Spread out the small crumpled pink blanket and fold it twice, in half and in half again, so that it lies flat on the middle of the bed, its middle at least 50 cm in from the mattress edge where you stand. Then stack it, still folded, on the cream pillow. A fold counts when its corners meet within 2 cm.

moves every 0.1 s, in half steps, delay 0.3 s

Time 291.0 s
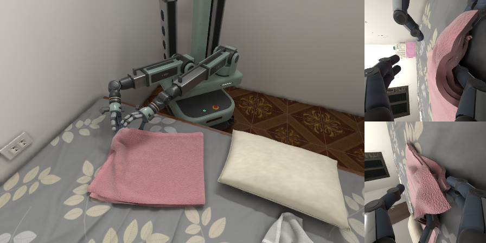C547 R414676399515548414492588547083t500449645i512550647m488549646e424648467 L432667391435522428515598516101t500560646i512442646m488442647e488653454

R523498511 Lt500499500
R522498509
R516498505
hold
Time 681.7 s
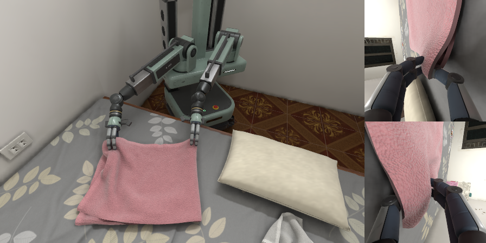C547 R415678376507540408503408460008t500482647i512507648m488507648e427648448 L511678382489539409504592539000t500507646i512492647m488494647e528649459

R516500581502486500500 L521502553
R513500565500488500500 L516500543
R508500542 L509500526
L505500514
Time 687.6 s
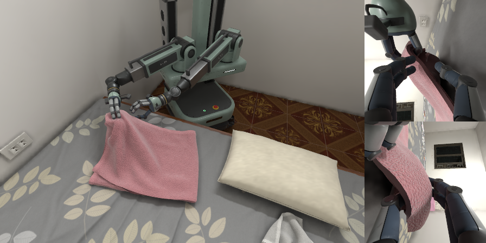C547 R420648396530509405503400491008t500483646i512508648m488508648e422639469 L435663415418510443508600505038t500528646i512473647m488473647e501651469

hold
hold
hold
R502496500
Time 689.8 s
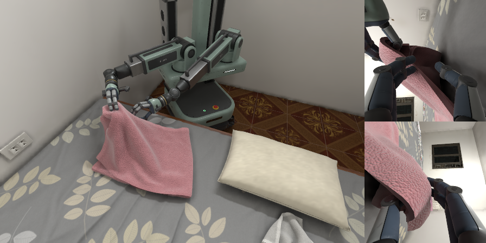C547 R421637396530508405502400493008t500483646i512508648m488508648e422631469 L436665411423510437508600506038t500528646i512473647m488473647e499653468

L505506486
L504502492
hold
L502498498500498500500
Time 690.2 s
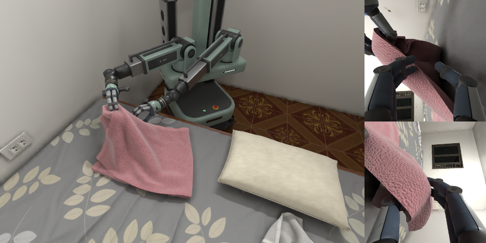C547 R421637396530508405502400493008t500483646i512508648m488508648e422631469 L437667408427510432508600506038t500528646i512473647m488473647e498654468

hold
hold
hold
hold
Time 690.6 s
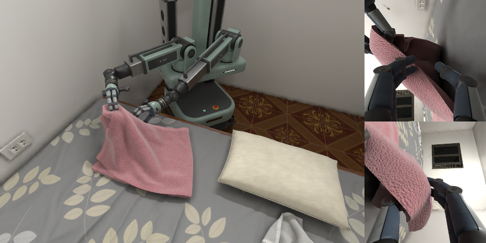C547 R421637396530508405502400493008t500483646i512508648m488508648e422631469 L438667407428510431508600506038t500528646i512473647m488473647e497655468

R498500500 L509500514504506498500t500501500i500498500m500498500
R492506498 L517504525506510496500t500502500i500497500m500497500
R482522497502500500500 L524506533508514494500
R474540495506502502500 L524510535508516492500t500503500i500497500m500497500
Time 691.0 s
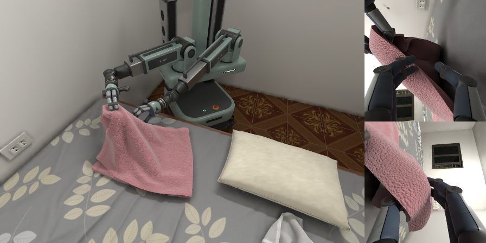C547 R421637396530508405502400493008t500483646i512508648m488508648e422631469 L437667407428510431508599507038t500528646i512473647m488473647e497655468

R470554495510502504500 L524510537508516492500m500499500
R468560498510504504500 L522510537508516490500t500504500i500496500m500496500
R466560498510504504500 L510510534508514490500m500497500
R468560500512504503500 L495510528509514488500t500506500i500495500m500495500
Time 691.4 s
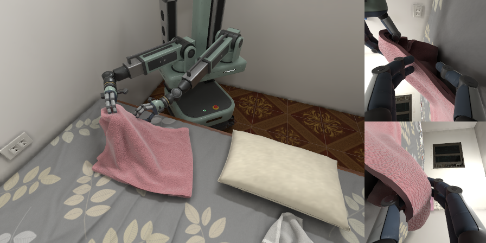C547 R417643395530511405503401490008t500483646i512508648m488508648e419634468 L441669414423516439513599510044t500531646i512470647m488470647e504653470

R472558509514504503500 L485512525509512488500i500496500m500496500
R477556519514502505500 L483512523509512488500t500505500i500495500m500495500
R479554527514502505500 L481512523509512488500t500504500i500495500m500495500
R481552531516502505500 L481510521507512488500t500504500i500495500
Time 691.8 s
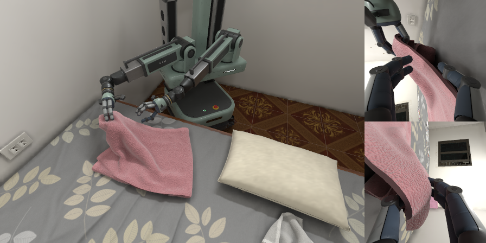C547 R411654395527517405504402483008t500483646i512508648m488508648e414640468 L441671419419525446521597513053t500536646i512466647m488466647e506650471

R481554531516502505500 L479506515506508490500i500497500m500497500
R483552531516502505500 L474504507504504492500t500503500i500497500m500497500
R485548531514502503500 L470502503
R491542530514502503500 L470502501502500496500t500502500i500498500m500497500
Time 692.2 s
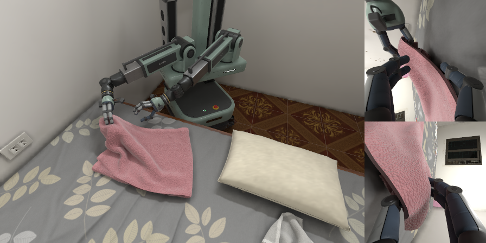C547 R408663400526525407506403476008t500483647i512507648m488507648e413643470 L438673423418532452528595516062t500540646i512461647m488461647e504649471

R495538530512502503500 L470500501m500498500
R497532528512502503500 L472500501502500498500m500499500
R497522522 L480500501502500498500
R499510512504502502500
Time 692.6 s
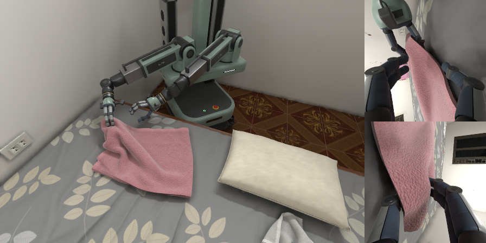C547 R405672405524533409508406468008t500482647i512507648m488507648e411646473 L433674423419535454531594517066t500542646i512459647m488459647e500648470

hold
hold
hold
hold
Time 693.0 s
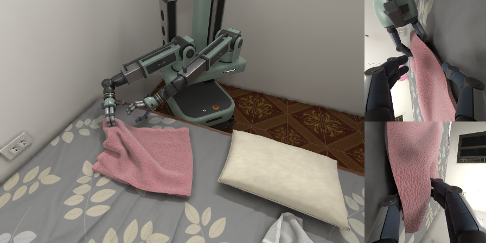C547 R405676408523537410509407464008t500482647i512507648m488507648e412648476 L430675423419537454532593518067t500543646i512459647m488458647e496647470

R504482500498498500500 L500500498502500498500t500502500i500497500m500498500
R506466502496498500500 L496502498504500494500t500504500i500495500m500496500
R508454502494498498500 L494504496506500492500t500504500
R508452502494498498500 L494506494506500492500t500505500i500495500m500495500
R508452502492498498500 L494506492504500492500i500497500
R508454502492498498500 L492506492504500492500t500503500i500497500m500497500
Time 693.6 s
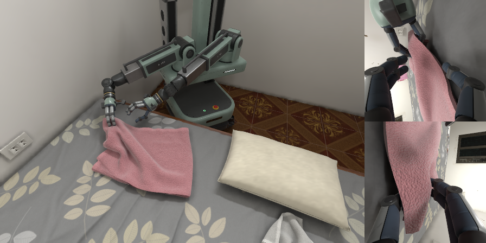C547 R405674408523536410509407465008t500482647i512507648m488507648e412646476 L430675423420538454533592519070t500544646i512457647m488457647e495647470

R504466502 L489504483504500494500
L487502471t500502500m500498500
L486500461i500499500
L486498459502500498500i500498500m500498500
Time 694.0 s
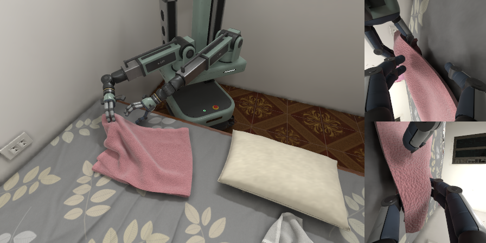C547 R406665408524532408508405469008t500482647i512507648m488507648e413641477 L428677422422544456539590522080t500549646i512452647m488452647e492645467

L486498459t500501500
L486498459i500499500
R502498500 L488498461
L492496462
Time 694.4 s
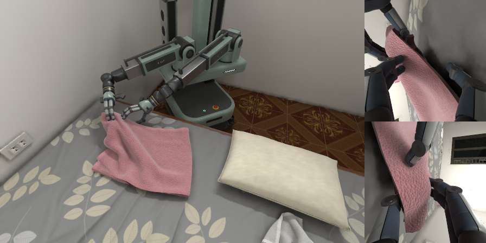C547 R406664408524531408508405470008t500482647i512507648m488507648e413641477 L425677416423546456540589523082t500550646i512451647m488451647e489645460

L494496464
L496498464i500499500
L494498464i500498500
L494498464
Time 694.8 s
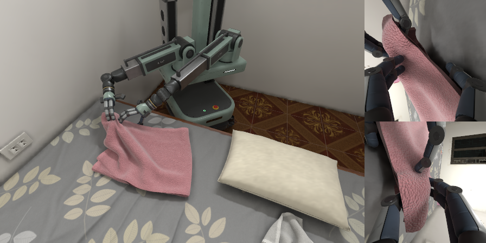C547 R407664408524531408508405470008t500482647i512508648m488507648e413641477 L423677409423546456540589523083t500551646i512451647m488451647e487645454

L497498474i500497500
Li500496500m500499500
hold
L500498496
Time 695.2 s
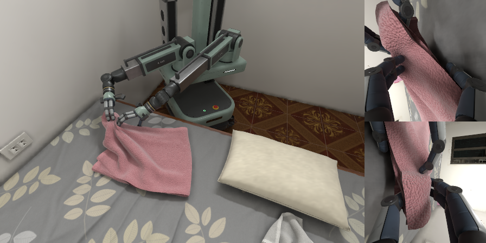C547 R407664408524531408508405470008t500482647i512508648m488507648e413641477 L422677405423546456540589522083t500551646i512452646m488450647e486645450

Li500496501
hold
L500496496t500503500i500492500m500497500
R500496506 L500494496i500491500m500496500
L500492496t500505500i500488499m500493499
L502492496t500504500i500488499
R500498506 L502492496t500506500i500485498m500492499
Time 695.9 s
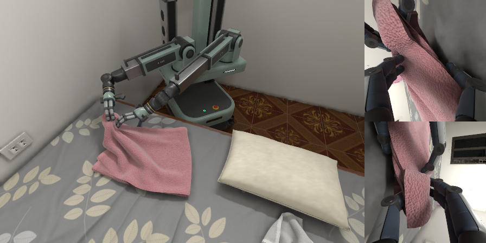C547 R407664408524531408508405470008t500482647i512508648m488507648e413641477 L422677403423546456540589522086t500552646i512450647m488448647e485645449

R500498506 L502490498i500486498
R498498508 L500490498t500506500i500484498m500492500
R499500512500498500500 L500490498i500486498
R499502518500496500500 L500492498
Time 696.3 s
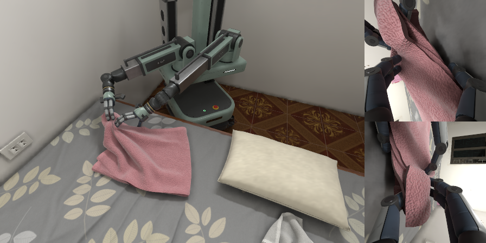C547 R406664408524531408508405470008t500482647i512508648m488507648e413641477 L423676403423546456540589522098t500558646i512443647m488441646e486645449

R499502520 Li500501500m500501501
R497500520500496502500 L500498498i500508501m500504501
R497500520 Li500509502
R497500520 L500498496i500507501
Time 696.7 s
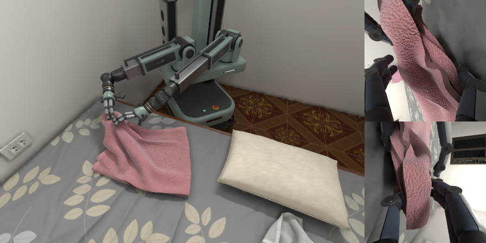C547 R406665410525531408508405470008t500482647i512507648m488507648e412642478 L422675402423546456540589523113t500562646i512429645m488435646e485644448

R497500520502496500500 L500498496
R499500516 Lt500499500
L500498498
hold
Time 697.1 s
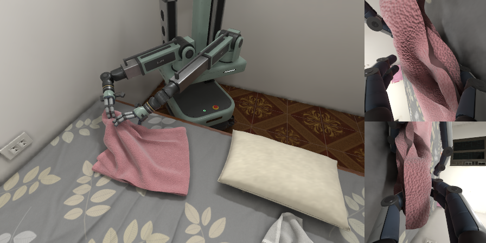C547 R406665413527531409509405471008t500482647i512507648m488507648e411642481 L422675402423546456540589523108t500563646i512437647m488438647e485644448

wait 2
Lt500500499
R500496500
R498498496 L500496502500496500500
R498498490 L500496504500494500500m500501500
R497500486 L500496506500492502500t500500501
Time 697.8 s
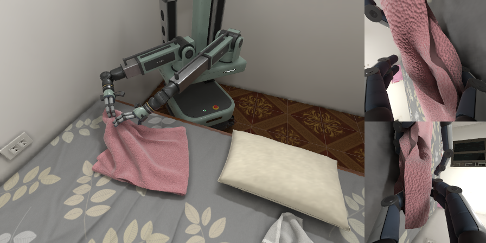C547 R405666415528531409509405470008t500482647i512507648m488507648e410642482 L422675402423546456540589523106t500562645i512439647m488438647e485644448

R497500484 L500496506498492502500
R495500484 L500498508498492502500
R495498484 L500498508500492500500
R497498484 L500498506500490500500
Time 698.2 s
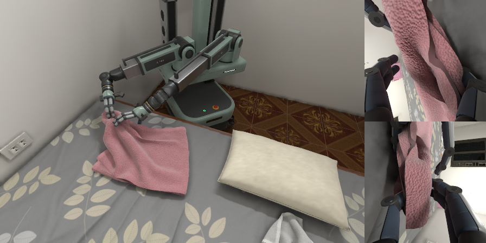C547 R405666413528531409509405470008t500482647i512507648m488507648e410642481 L422675402424546453539589524106t500562645i512439647m488439647e484644449

R497498484 L500498506500490500500
R497500484 L500496506498490502500
R497500484 L500498506498492502500t500499500i500501500
R497500486 L500498506500492500500t500495501i500504501m500504501
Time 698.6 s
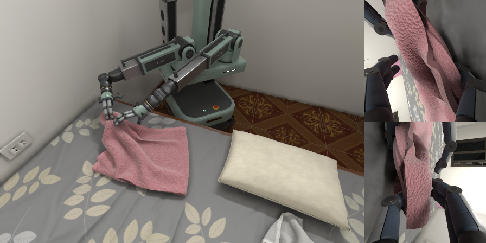C547 R404666411528531409509405470008t500482647i512507648m488507648e409643478 L422675403427546449537589526106t500562646i512439647m488439647e483644452

R497500486 L500498506500494500500t500499500i500501500m500501500
L500496504
hold
hold
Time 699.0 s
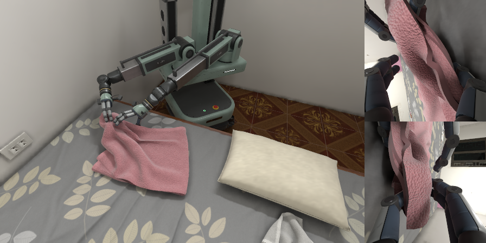C547 R403667408528531409509405470008t500482647i512507648m488507648e408643475 L422675404429545445536589528101t500559646i512441647m488441647e482644456

R494506504502502502500 L502500500500502500500t500499500i500501500m500501500
R486518509504502502500 L504502502500506500500t500497500i500503500m500502500
R483526511506504502500 Lt500487501i500510501m500510501
R481528513506504502500 L504502502t500498500i500502500m500502500
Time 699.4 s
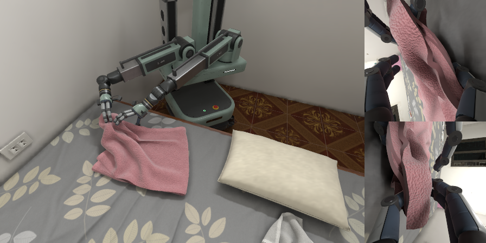C547 R403667407528531409509405470008t500482647i512507648m488507648e407643475 L422675405430545445535589528103t500561646i512440647m488440647e482644456

R481528513508504504500 Lt500491501i500507501m500507501
R483528511508504504500 L504502500t500502499i500500499m500500499
R492528504508504504500 L504500500t500498500i500505500m500504500
R506528500508504504500 L504502500t500501499i500500499m500501499
